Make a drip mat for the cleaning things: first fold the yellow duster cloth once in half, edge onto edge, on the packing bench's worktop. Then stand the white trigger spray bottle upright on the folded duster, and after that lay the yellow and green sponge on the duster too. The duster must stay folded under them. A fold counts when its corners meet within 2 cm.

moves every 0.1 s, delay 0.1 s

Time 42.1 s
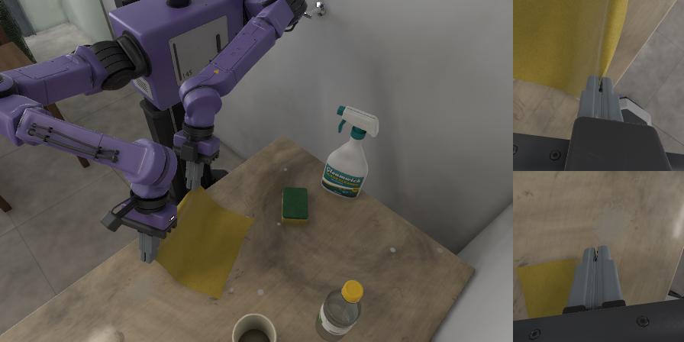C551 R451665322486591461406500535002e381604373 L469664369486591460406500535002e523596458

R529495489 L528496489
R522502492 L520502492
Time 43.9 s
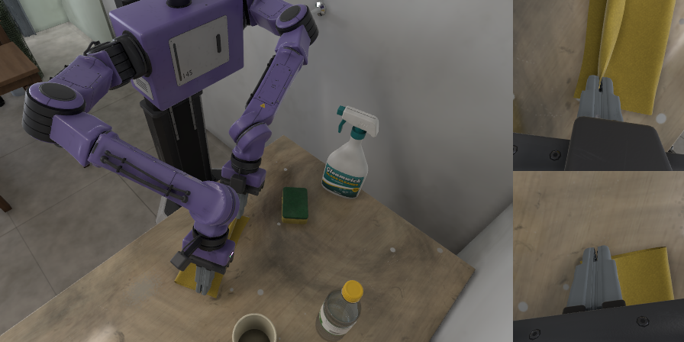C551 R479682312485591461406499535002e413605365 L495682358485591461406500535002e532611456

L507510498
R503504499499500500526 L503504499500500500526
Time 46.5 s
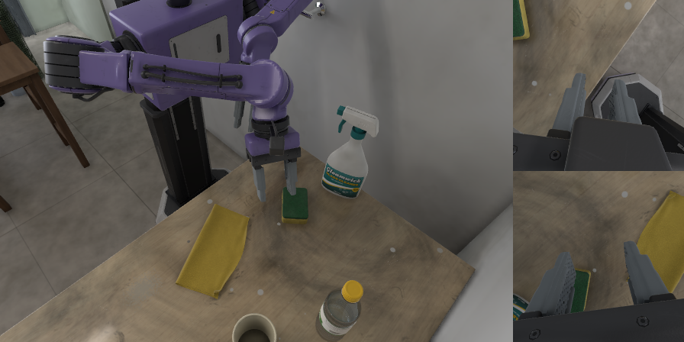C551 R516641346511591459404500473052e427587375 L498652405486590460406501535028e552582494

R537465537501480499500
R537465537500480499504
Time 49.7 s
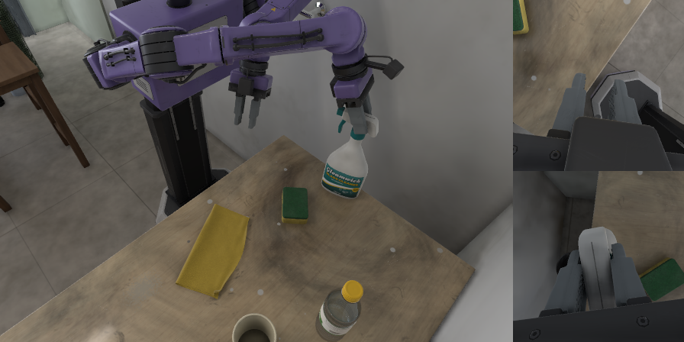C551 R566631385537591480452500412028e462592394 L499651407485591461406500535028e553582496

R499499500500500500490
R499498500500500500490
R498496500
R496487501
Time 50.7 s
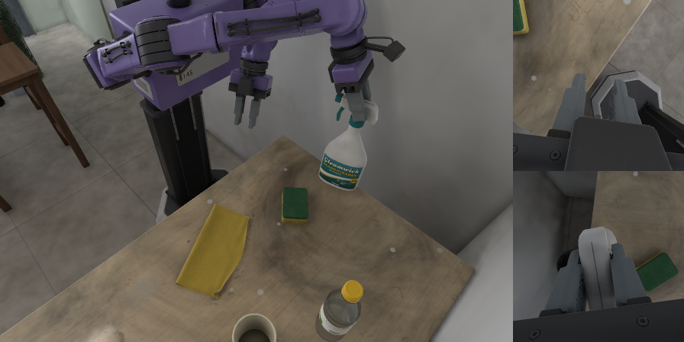C551 R563622386536591480452500412028e461588396 L499651407485591461406500535028e553582496

hold
R499497501
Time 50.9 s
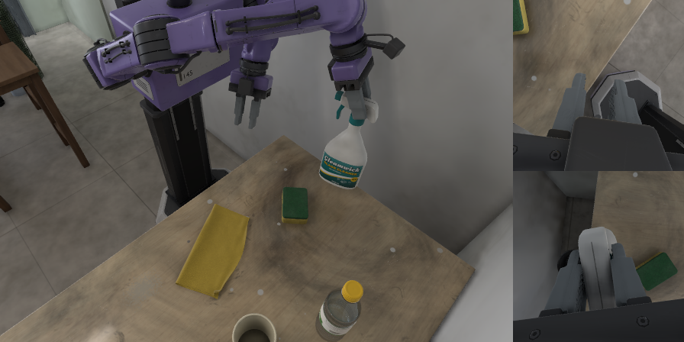C551 R563621386537591480452500412028e460588396 L499651407485591461406500535028e553582496

R497496500
R490493495500504500500
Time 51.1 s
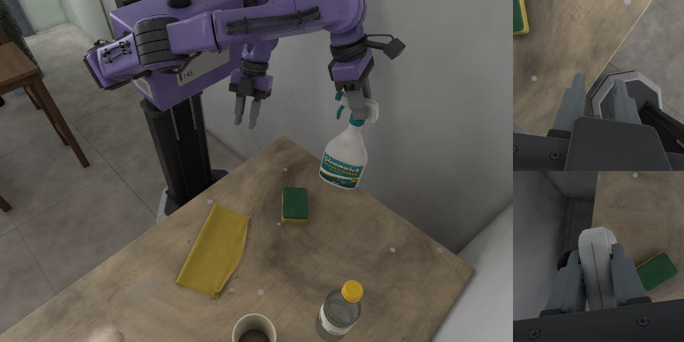C551 R563621385537591480452500412028e460588396 L499651407485591461406500535028e553582496

R481488488500509500500
R469483479500515500500
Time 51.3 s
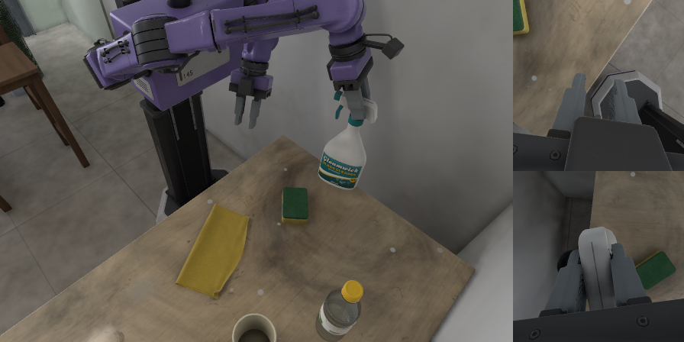C551 R562620384536591479449500414028e460587395 L499651407485591461406500535028e553582496

R461479474500519499500
R456479471500521499500
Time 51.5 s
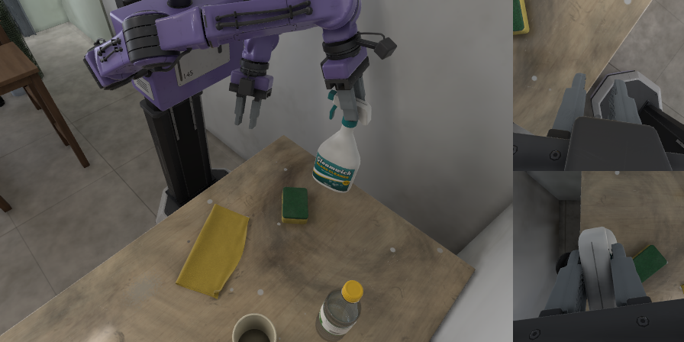C551 R556618380533591475441500419028e456585394 L499651407485591461406500535028e553582496

R454482470500522499500
R454487470500522500500
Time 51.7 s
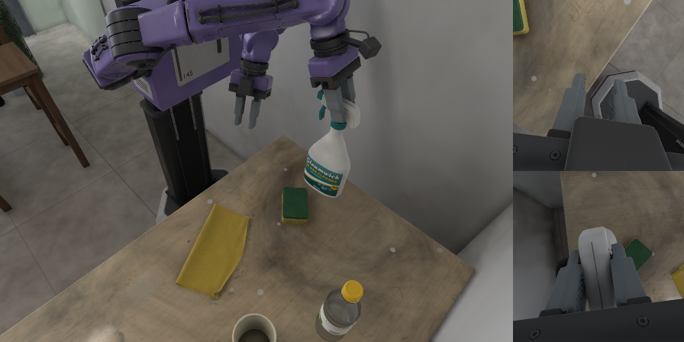C551 R548614374530591471431500428028e450582391 L499651407485591461406500535028e553582496

R454492469500522500500
R454497469500521500500
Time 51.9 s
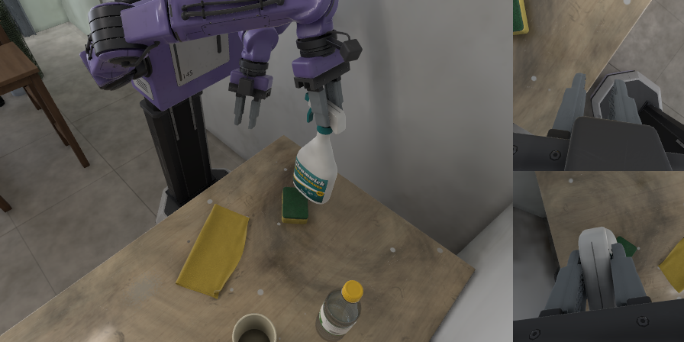C551 R542613370527591467423500436028e445579389 L499651407485591461406500535028e553582496

R453500469500522499500
R452502469500522499500
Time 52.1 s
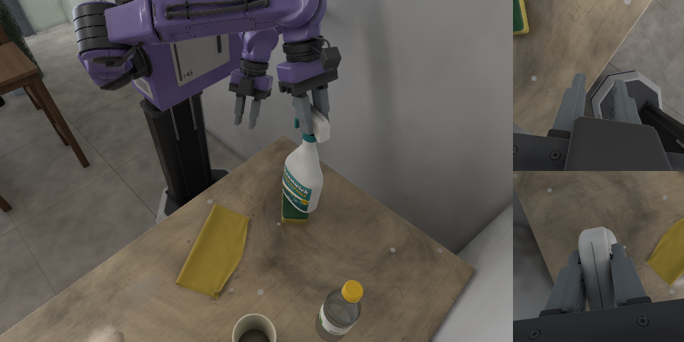C551 R534613364522591464415500447028e439578387 L499651407485591461406500535028e553582496

R451503470501522500500
R452504470500521500500
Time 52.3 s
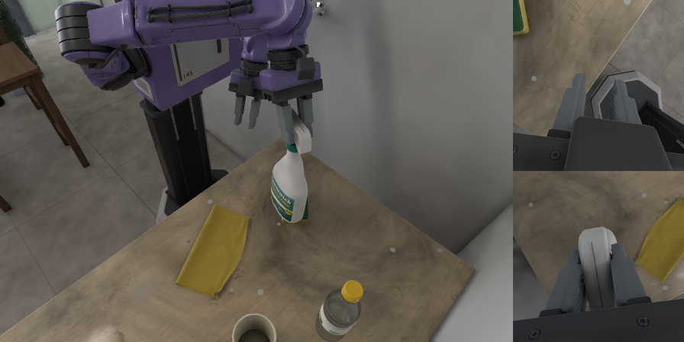C551 R523614356516590461407500462028e433577385 L499651407485591461406500535028e553582496

R452504470500522500500
R453504470500522499500e472499495
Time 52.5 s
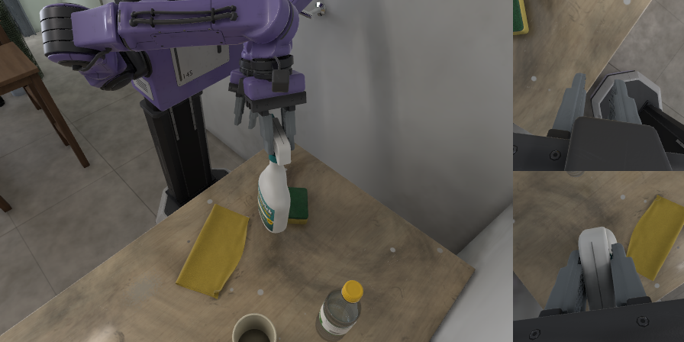C551 R516615352512591460404500472028e427577383 L499651407485591461406500535028e553582496

R452504470501522500500e474499497
R453504470500522500500
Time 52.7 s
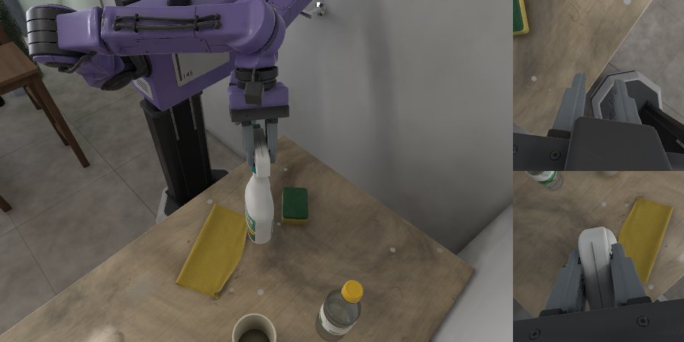C551 R506616345505591458401500489028e422577382 L499651407485591461406500535028e553582496

R452504471500522500500
R453504471500522500500
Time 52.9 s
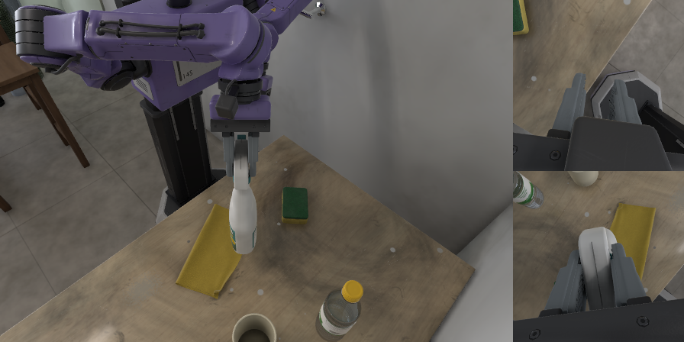C551 R497618339499591458400500503028e417577381 L499651407485591461406500535028e553582496

R454505472500521499500
R460509475500519500500
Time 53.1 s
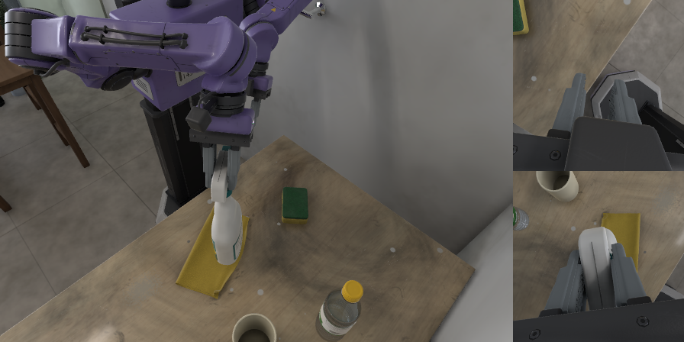C551 R490618335494591458401500513028e413578380 L499651407485591461406500535028e553582496

R468515480500515500500
R480521489500509500500
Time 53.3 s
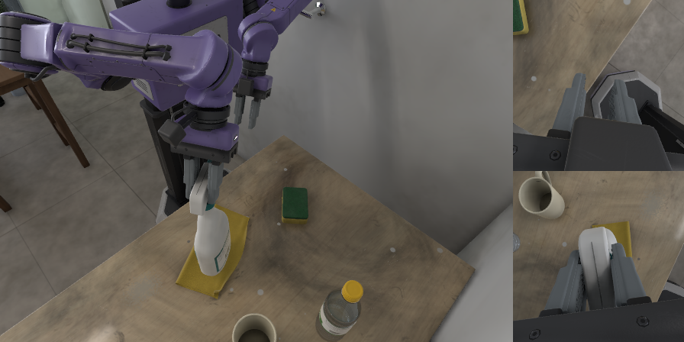C551 R483620329490591459403500525028e409579379 L499651407485591461406500535028e553582496

R491524496
R498519501
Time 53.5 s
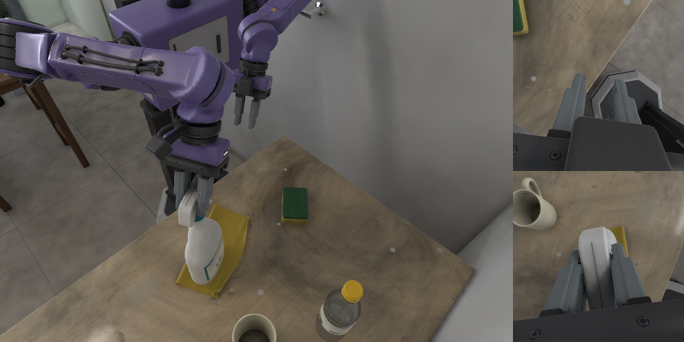C551 R478626326487591460405501533028e407581378 L498651407485591461406500535028e553582496

R500511503
R500503503
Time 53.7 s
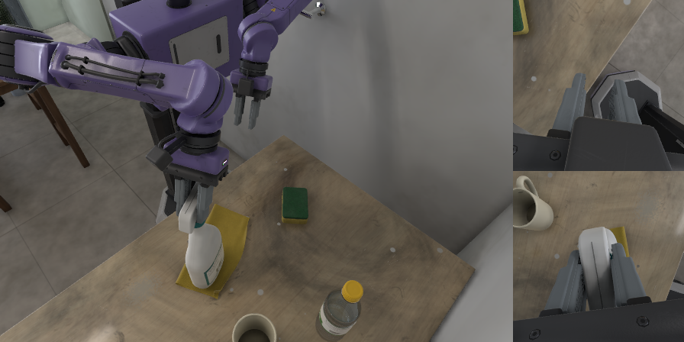C551 R478630326487591460406501533028e406583377 L499651407485591461406500535028e553582496

R500501502500500500530
hold
